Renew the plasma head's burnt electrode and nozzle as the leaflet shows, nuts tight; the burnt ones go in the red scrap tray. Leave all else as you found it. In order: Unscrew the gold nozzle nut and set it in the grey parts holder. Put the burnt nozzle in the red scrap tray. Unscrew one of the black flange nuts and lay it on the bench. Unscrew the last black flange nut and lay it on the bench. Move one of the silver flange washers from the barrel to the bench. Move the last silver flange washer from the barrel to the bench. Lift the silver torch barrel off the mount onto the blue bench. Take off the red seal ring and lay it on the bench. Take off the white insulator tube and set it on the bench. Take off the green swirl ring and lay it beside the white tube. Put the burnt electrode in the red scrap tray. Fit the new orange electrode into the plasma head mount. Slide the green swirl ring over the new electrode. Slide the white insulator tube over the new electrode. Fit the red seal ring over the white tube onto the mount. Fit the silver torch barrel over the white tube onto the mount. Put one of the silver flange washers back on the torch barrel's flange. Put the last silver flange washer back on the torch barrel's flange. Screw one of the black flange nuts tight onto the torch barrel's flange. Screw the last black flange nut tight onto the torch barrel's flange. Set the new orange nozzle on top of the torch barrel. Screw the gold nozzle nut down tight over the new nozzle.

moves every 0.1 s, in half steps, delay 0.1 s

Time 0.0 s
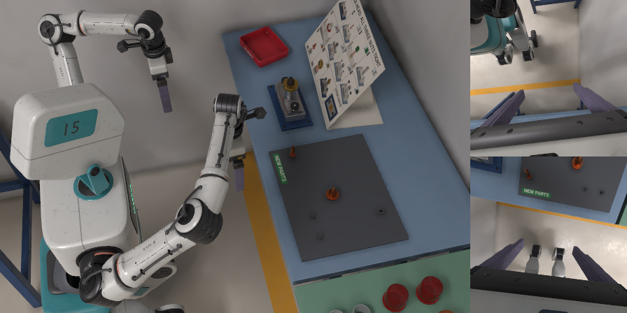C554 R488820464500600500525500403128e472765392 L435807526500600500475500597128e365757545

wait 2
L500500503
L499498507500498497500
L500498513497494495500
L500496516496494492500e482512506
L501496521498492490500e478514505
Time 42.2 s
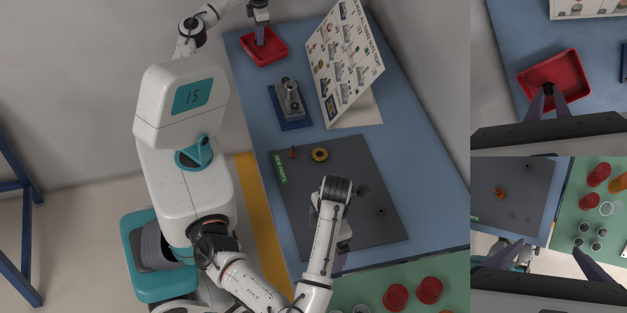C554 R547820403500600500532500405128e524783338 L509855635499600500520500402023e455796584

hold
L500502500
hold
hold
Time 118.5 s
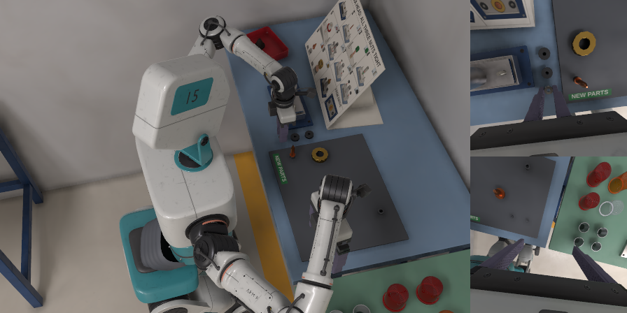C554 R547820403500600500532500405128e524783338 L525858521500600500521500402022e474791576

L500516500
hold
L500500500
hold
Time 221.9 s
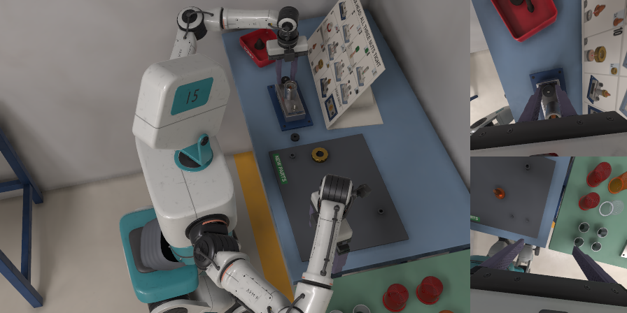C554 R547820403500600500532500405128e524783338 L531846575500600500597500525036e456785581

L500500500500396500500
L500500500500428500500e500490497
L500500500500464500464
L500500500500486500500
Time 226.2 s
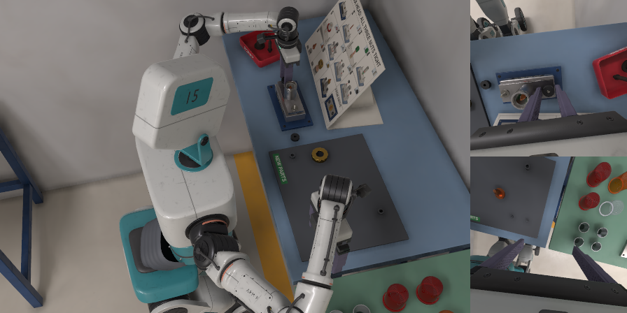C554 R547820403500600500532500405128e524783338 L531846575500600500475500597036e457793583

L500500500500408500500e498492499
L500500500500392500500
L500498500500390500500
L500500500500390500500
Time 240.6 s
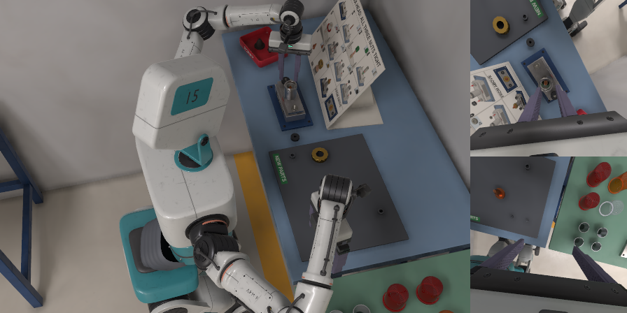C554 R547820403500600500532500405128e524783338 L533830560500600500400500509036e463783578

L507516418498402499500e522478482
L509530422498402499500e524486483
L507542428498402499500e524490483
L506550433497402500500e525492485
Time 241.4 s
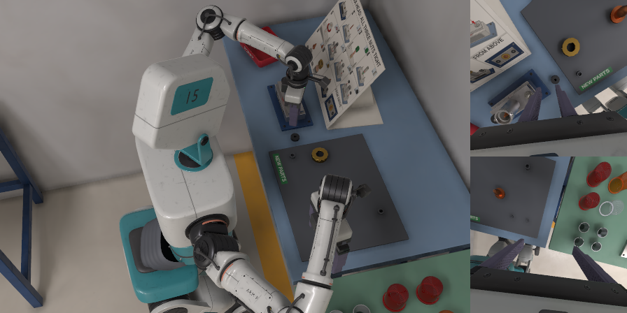C554 R547820403500600500532500405128e524783338 L536844530500600501473501404036e474776570

L501542483498448499500
L502524494500476500500
L501512498
L500504500
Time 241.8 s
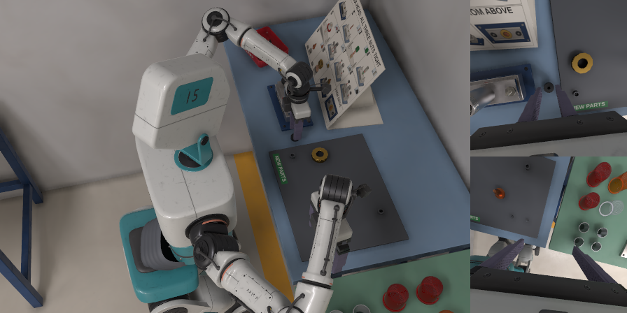C554 R547820403500600500532500405128e524783338 L537855524500600500521500402036e477777568

hold
hold
L500512500
L500526500
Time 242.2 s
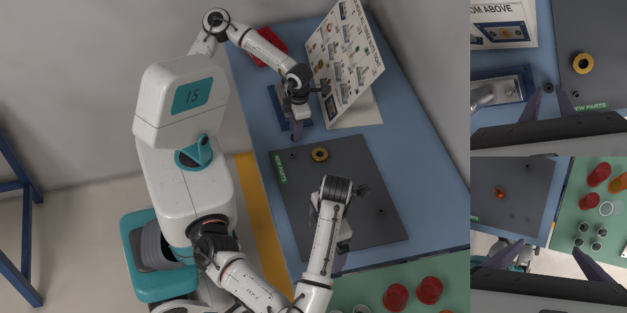C554 R547820403500600500532500405128e524783338 L537855524500600500521500402036e478777568

L500528500
L500522500500500500464
hold
hold
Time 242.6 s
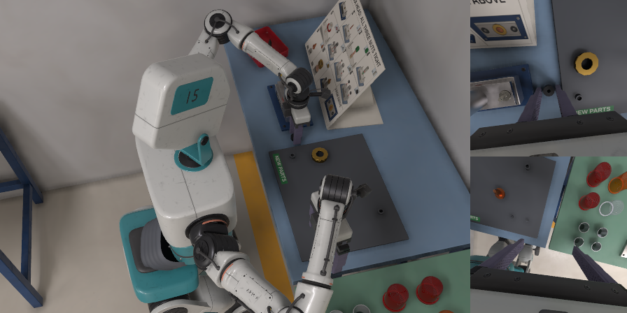C554 R547820403500600500532500405128e524783338 L537860524500600500521500402036e479779569

L500500500
hold
hold
L500498500
L500488500
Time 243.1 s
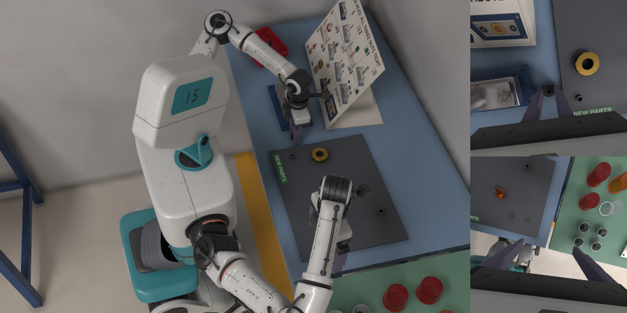C554 R547820403500600500532500405128e524783338 L537861524500600500521500402028e479779569

L502472501500496500500
L501448514500470500500
L500430528500444500500e472466500
L500426544500432500500e466466501
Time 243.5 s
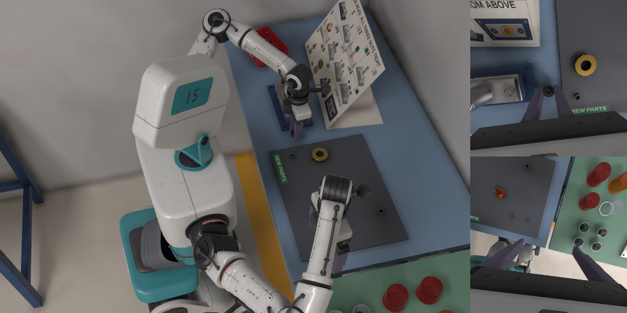C554 R547820403500600500532500405128e524783338 L537857524500600500525500403028e477777569

L502430558500428500500e466474503
L502440567499428502500e468482505
L501456568502432501500
L501488555502444501500
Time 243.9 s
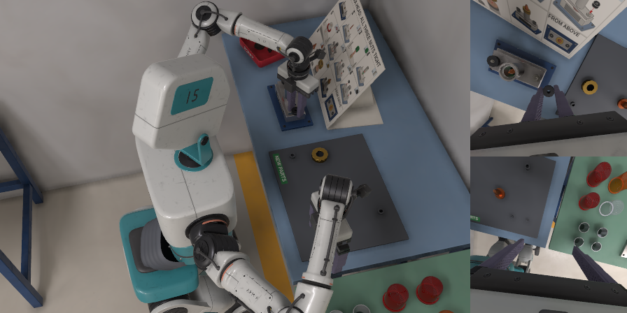C554 R547820403500600500532500405128e524783338 L537839537500600499575499434028e469771570

L501514537502458501500
L502522520500476500500
L501516506
hold
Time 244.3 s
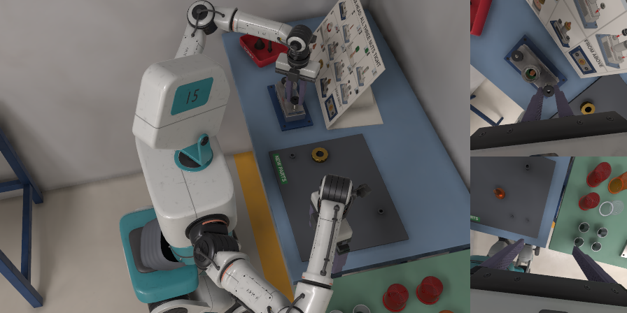C554 R547820403500600500532500405128e524783338 L537839545500600500592500460028e467772571

L500502500
hold
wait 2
L500502500
L500506500
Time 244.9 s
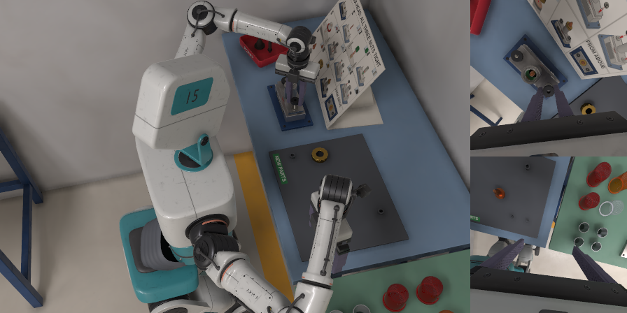C554 R547820403500600500532500405128e524783338 L537841546500600500592500461028e466772571

L500510500
L500510500
L500510500
L500510500
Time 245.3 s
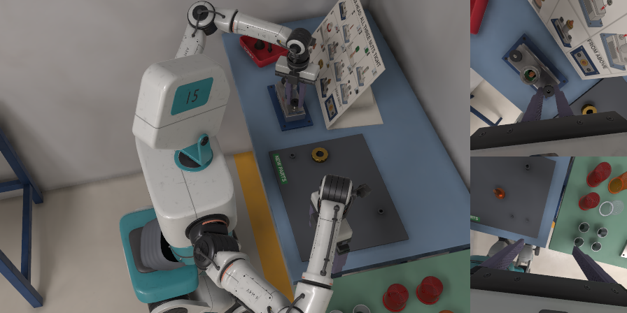C554 R547820403500600500532500405128e524783338 L537843546500600499592500461028e467773572

L500512500
L500512500
L500510500
L500506500
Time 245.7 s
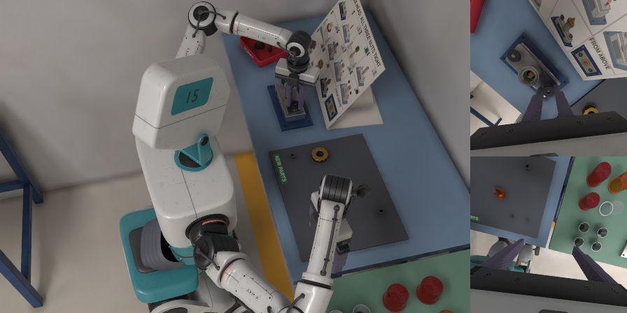C554 R547820403500600500532500405128e524783338 L537845545500600500592500461028e467774572

hold
hold
L500502500500546500500
L500502500500592500500e503510505
L500502500500608500500
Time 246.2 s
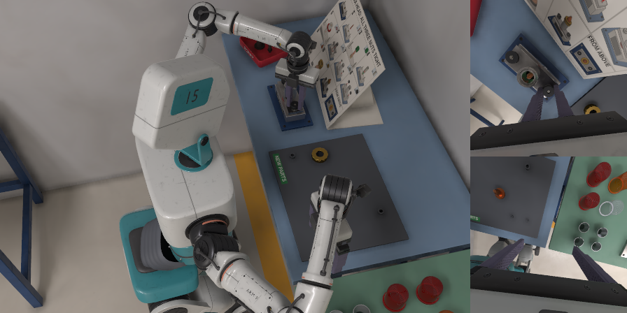C554 R547820403500600500532500405128e524783338 L537845545500600500590500457028e467775573

L500502500500610500500
L500502500500610500500
L500502500500610500500e501512506
L500502500500610500500
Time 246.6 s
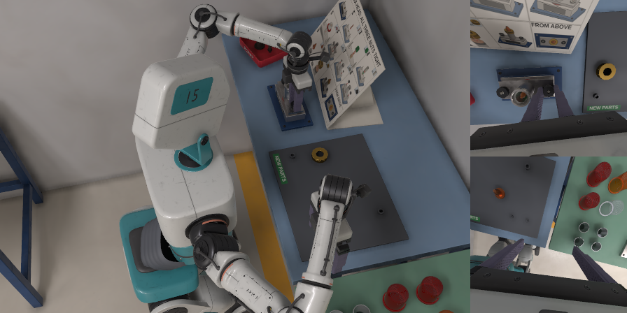C554 R547820403500600500532500405128e524783338 L537846545500600500531500405028e468778574

L500502500500610500500
L500502500500610500500
L500502500500610500500e499512504
L500502500498610499500
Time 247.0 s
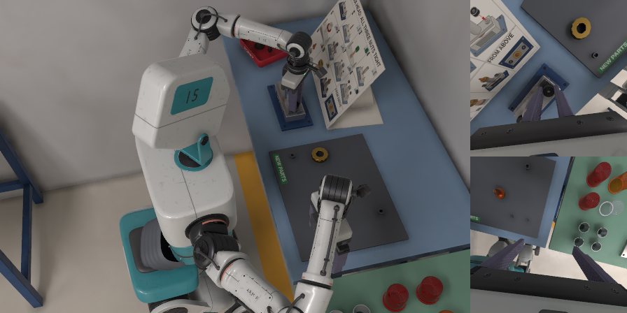C554 R547820403500600500532500405128e524783338 L537846545500600500450500413028e469781575

L500502500500610500500
L500502500500610500500e502510504
L500502500500610500500
L500502500500610500500
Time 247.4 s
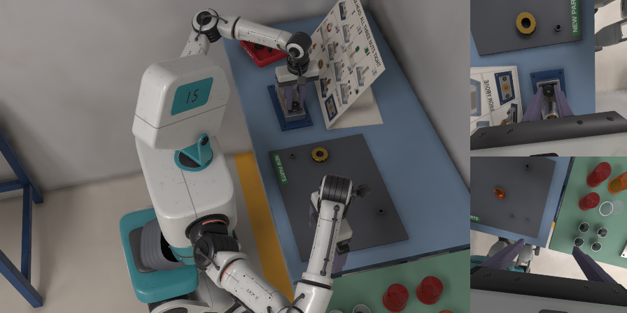C554 R547820403500600500532500405128e524783338 L537846545500600500401500489028e469784576

L500502500500610500500e500510503
L500502500500610500500
L502502501500610500500
L502502501500610500500e500508503
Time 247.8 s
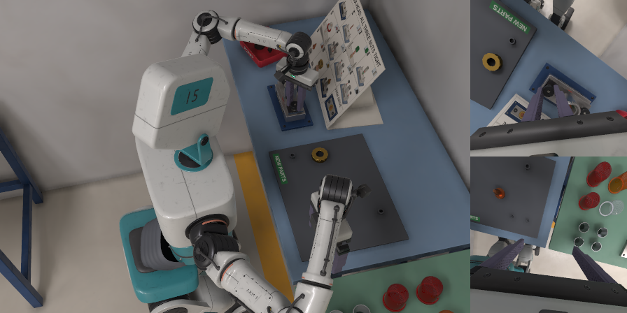C554 R547820403500600500532500405128e524783338 L537846545500600500419500558028e469786577

L502502501500604500500
L500502500500580500500
L500502500500550500510
L500502500500524500508
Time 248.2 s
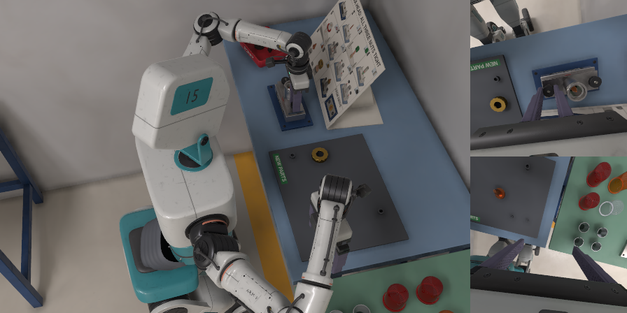C554 R547820403500600500532500405128e524783338 L537846545500600500489500599028e470788577

hold
hold
hold
hold
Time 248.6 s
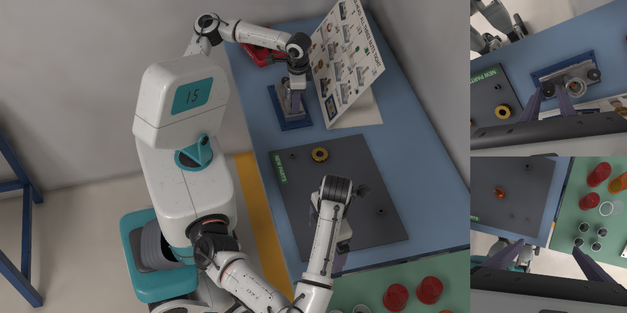C554 R547820403500600500532500405128e524783338 L537846545500600500500500600036e470788577

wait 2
L500500500500454500500
L500500500500408500500e497488497
L500500500500392500500
L500498500500390500500
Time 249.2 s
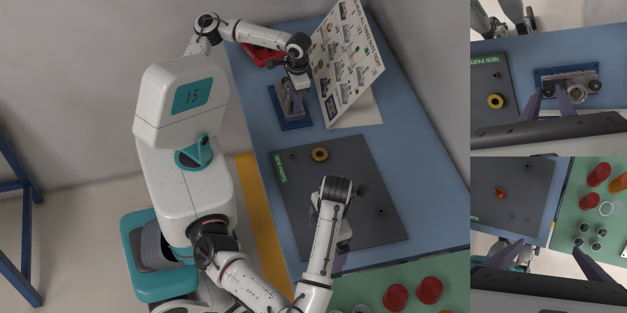C554 R547820403500600500532500405128e524783338 L537846545500600500466500594036e470787577

L502500501500390500500
L500500500500390500500e498486496
L500500500498390499500
L500498500498390499500
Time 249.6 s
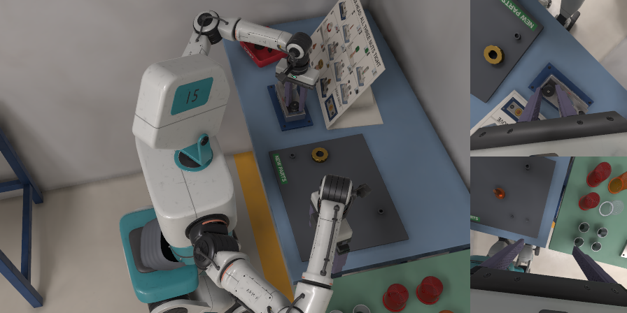C554 R547820403500600500532500405128e524783338 L537846546500600500408499538036e469785576

L499500502500390500500e498486496
L500500500500390500500
L501500498500390500500
L500500500500390500500e497486495
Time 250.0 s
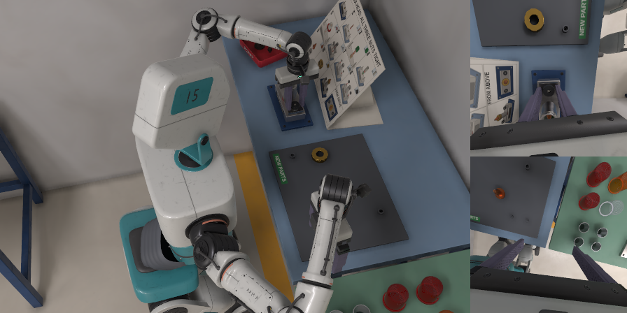C554 R547820403500600500532500405128e524783338 L537846546500600500406500467036e468782576

L500500500500392500500
L500500500500392500500
L500500500500390500500
L500500500500390500500e497482495
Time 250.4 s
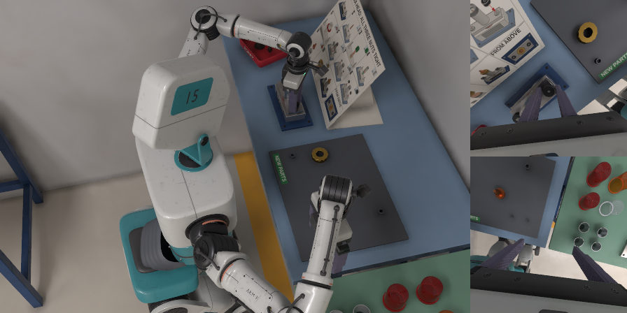C554 R547820403500600500532500405128e524783338 L537846546500600500471500404036e468780575

L500500500500390500500
L500500500500390500500
L500500500500390500500e496482492
L500498500500390500500
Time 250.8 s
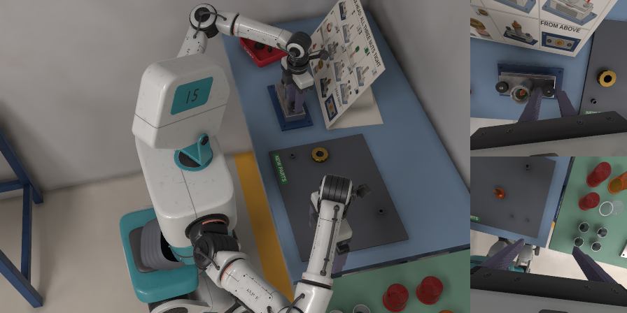C554 R547820403500600500532500405128e524783338 L537846546500600500551500414036e467777574

L498498499500390500500
L500500500500390500500
L500500500500392500500
L500500500502392501500e501496496
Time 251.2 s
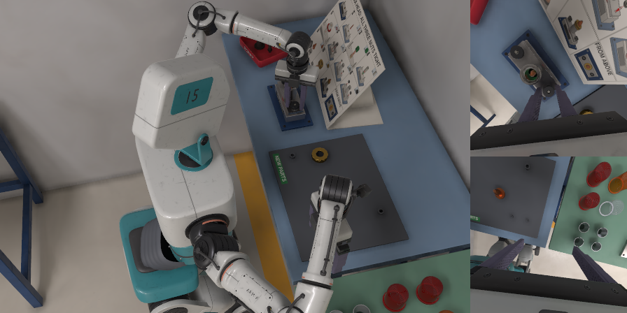C554 R547820403500600500532500405128e524783338 L537846546500600500598500481036e467773572

L500500500502390501500
L500500500500396500500
L501498498500428500500
L500500500500464500464
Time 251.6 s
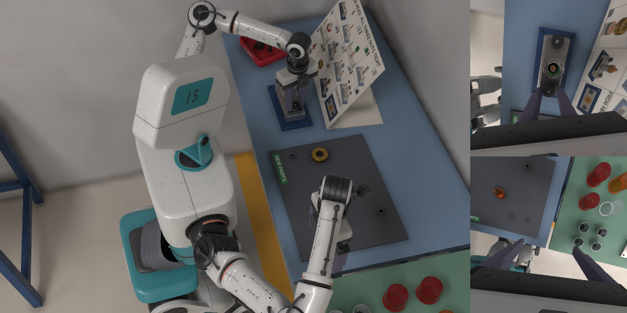C554 R547820403500600500532500405128e524783338 L537846546500600500582500558036e467771571

L502500501500486500500
hold
L500500500
L500500500500508500500
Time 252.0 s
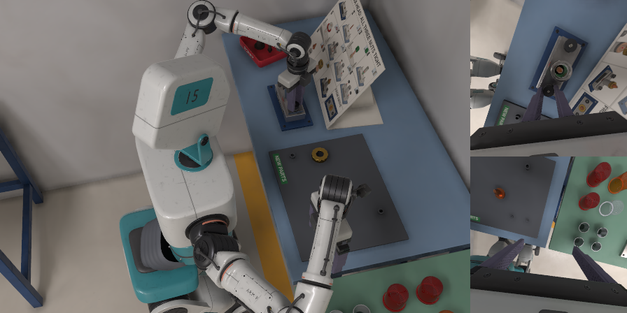C554 R547820403500600500532500405128e524783338 L537846545500600500570500571028e467771570

L500500500500546500500
L500500500500588500500
L500500500500606500500e501514508
L500500500500610500500
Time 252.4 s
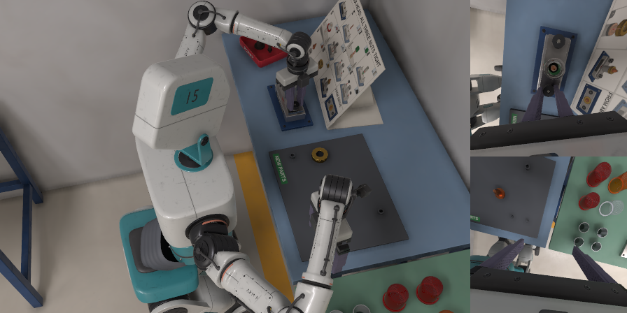C554 R547820403500600500532500405128e524783338 L537846545500600500590500543028e467773572

L500500500500610500500
L500500500500610500500
L500500500500610500500e503512505
L500500500500610500500
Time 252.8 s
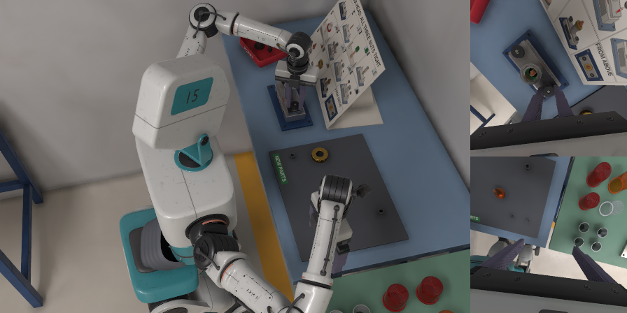C554 R547820403500600500532500405128e524783338 L537846545500600500596500472028e467776574

L500500500500610500500
L500500500500610500500
L500500500500610500500e502510504
L500500500500610500500
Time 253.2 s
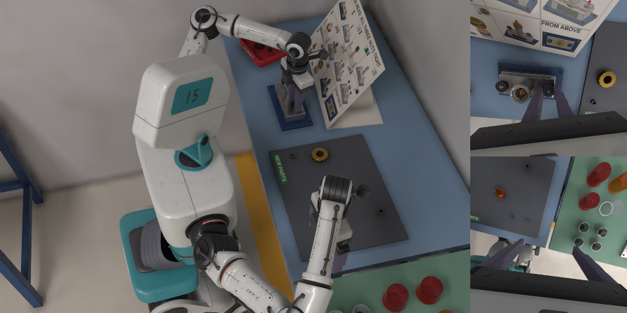C554 R547820403500600500532500405128e524783338 L537846545500600500534500406028e468780575

L500500500500608500500
L500500500500610500500
L500500500500610500500e503510503
L500500500500610500500
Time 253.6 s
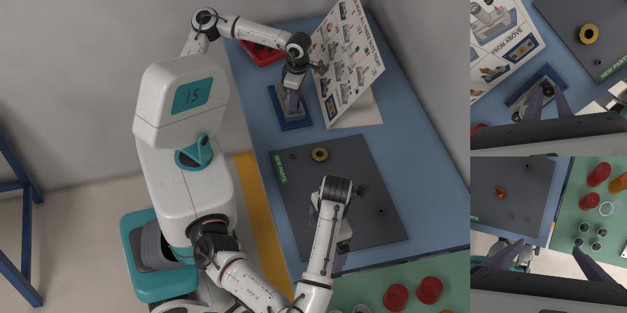C554 R547820403500600500532500405128e524783338 L537846545500600500463500407028e468783576

L500500500500610500500
L500500500500610500500e502508501
L500500500500610500500
L500500500500610500500
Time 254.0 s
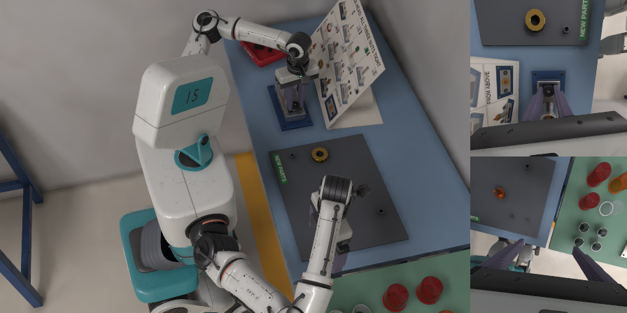C554 R547820403500600500532500405128e524783338 L537846545500600500403500475028e469785576

L500500500500610500500
L500500500500610500500e502506501
L500500500500610500500
L500500500500610500500
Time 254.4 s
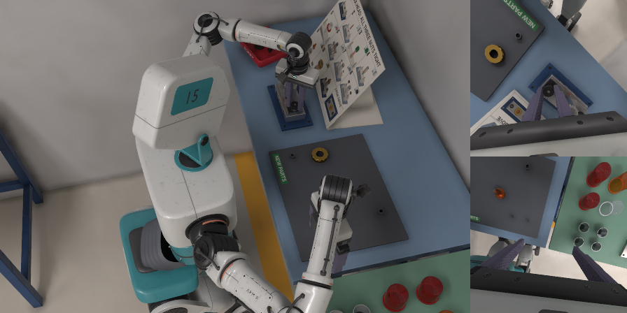C554 R547820403500600500532500405128e524783338 L537846545500600500417500555028e470787577

L500500500500610500500
L500500500500604500500e502504501
L500500500500582500500
L500500500500554500510
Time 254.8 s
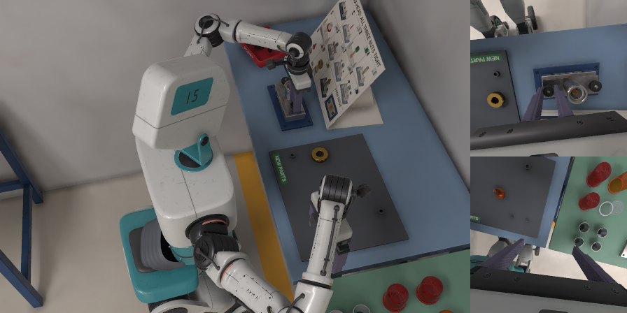C554 R547820403500600500532500405128e524783338 L537846545500600500483500599028e470789577

L500500500500528500508
hold
hold
hold
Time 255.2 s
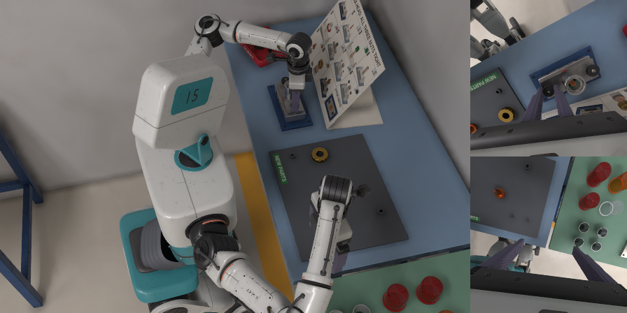C554 R547820403500600500532500405128e524783338 L537846545500600500509500600028e470790577

hold
hold
hold
L500500500500454500500
L500500500500408500500
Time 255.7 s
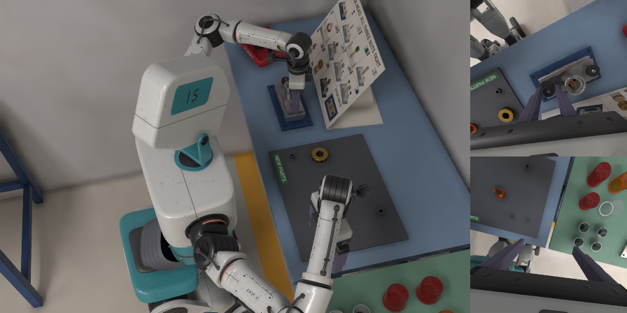C554 R547820403500600500532500405128e524783338 L537846545500600500504500600036e470790577

L500500500500392500500e497488497
L500500500500390500500
L500500500500390500500
L500500500498390499500e496490499
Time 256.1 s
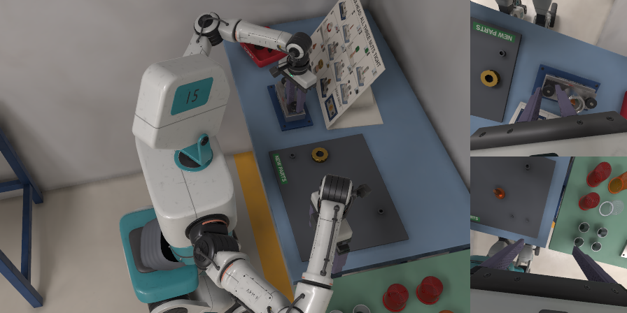C554 R547820403500600500532500405128e524783338 L537846545500600500430500572036e470788577

L500500500500390500500
L499500502500390500500
L500500500500390500500e497488497
L500500500500390500500
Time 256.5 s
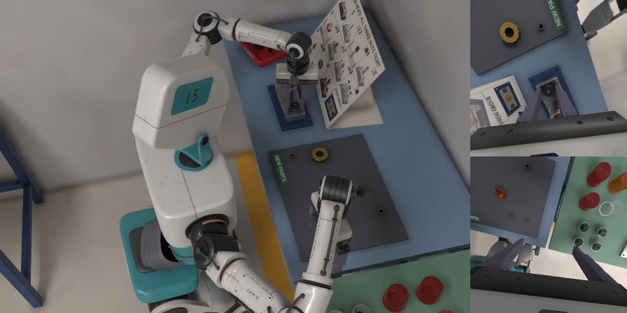C554 R547820403500600500532500405128e524783338 L537846546500600500400500496036e469786577

L501498498500390500500
L500500500500390500500e495486496
L500500500500390500500
L500500500500390500500
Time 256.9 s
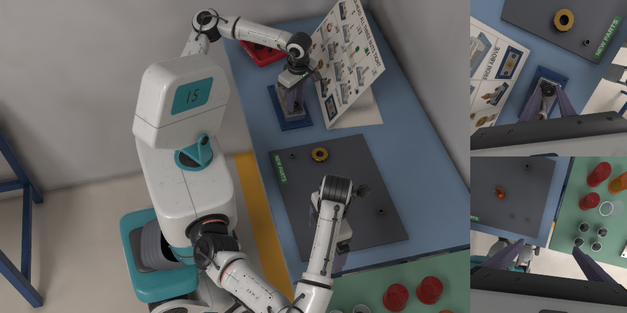C554 R547820403500600500532500405128e524783338 L537846546500600500436500423036e469783576

L500500500500390500500
L500500500501392498500e495484496
L500500500500392500500
L500500500500390500500
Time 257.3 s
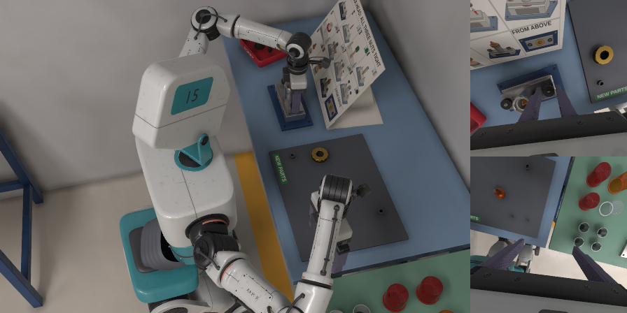C554 R547820403500600500532500405128e524783338 L537846546500600500503500400036e468781575

L500500500500390500500e495484493
L500500500500390500500
L500498500500390500500
L500500500500390500500
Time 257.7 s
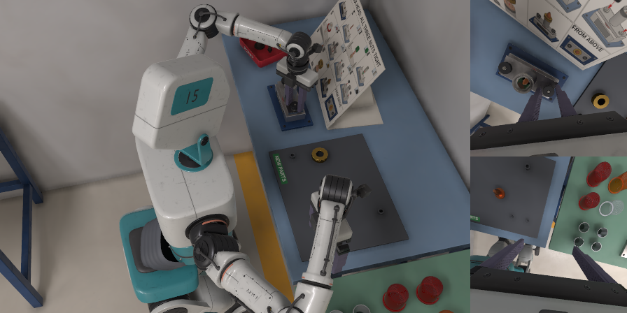C554 R547820403500600500532500405128e524783338 L537846545500600500583500444036e467777574

L500500500500390500500e498480490
L500500500500392500500
L500500500500392500500
L500500500499396502500
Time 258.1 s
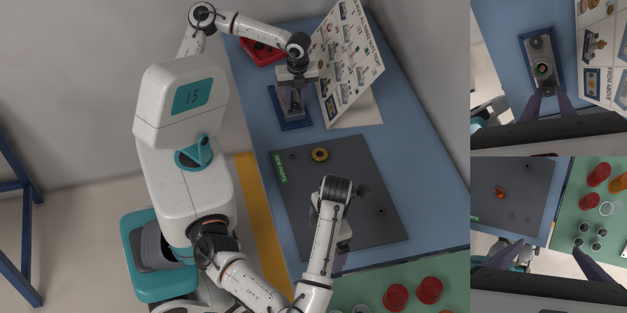C554 R547820403500600500532500405128e524783338 L537846545500600500597500523036e467774572

L500500500500428500500
L500500500500464500464
L500500500500486500500
L500500500
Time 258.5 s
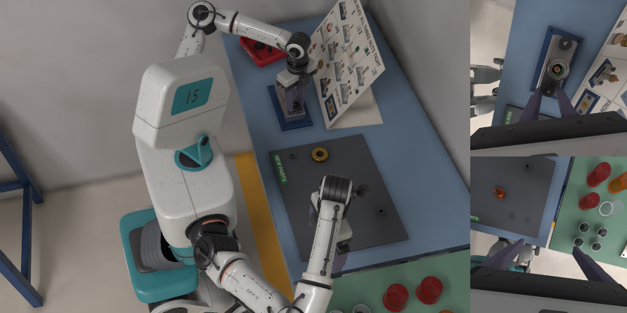C554 R547820403500600500532500405128e524783338 L537846546500600500577500564036e467772571

hold
hold
hold
L500500500500508500500
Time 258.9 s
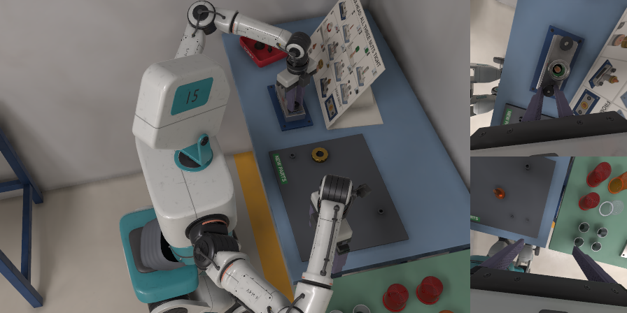C554 R547820403500600500532500405128e524783338 L537846545500600500577500564028e467772571

L500500500500546500500e502502501
L500500500500586500500
L500500500500606500500
L500500500500610500500
